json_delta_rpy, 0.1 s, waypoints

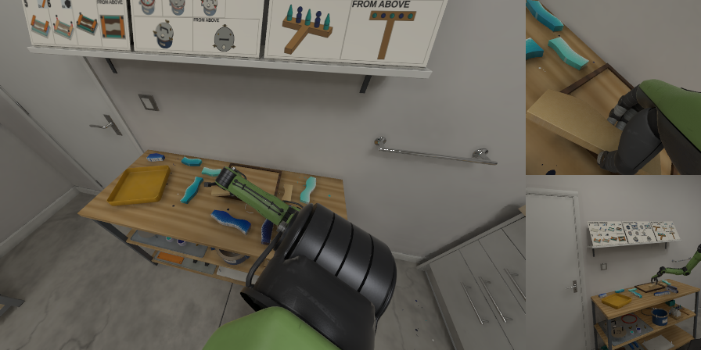R 503 -444 947, 0 -1 -100, 54 -84 1, 33, tips 16 22 124, 24 70 125, 7 70 125, -11 43 55. Base. Head -57 46. Camera 93 -68 1604, 38 -59 -72, -84 -54 0

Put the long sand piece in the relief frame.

{"arm": {"position": {"x": 13.3, "y": -24.4, "z": -2.8}, "rotation": {"roll": 2.1, "pitch": 1.3, "yaw": -8.0}, "grip": 0.20, "thumb": {"thumb_x": 2.2, "thumb_y": 27.1, "thumb_z": -7.8}, "index": {"index_x": -1.6, "index_y": -14.3, "index_z": -4.0}, "middle": {"middle_x": -1.5, "middle_y": -13.5, "middle_z": -4.3}, "ring": {"ring_x": 0.0, "ring_y": 0.0, "ring_z": -0.1}}, "head": {"pan": 0.2, "tilt": 0.0}}
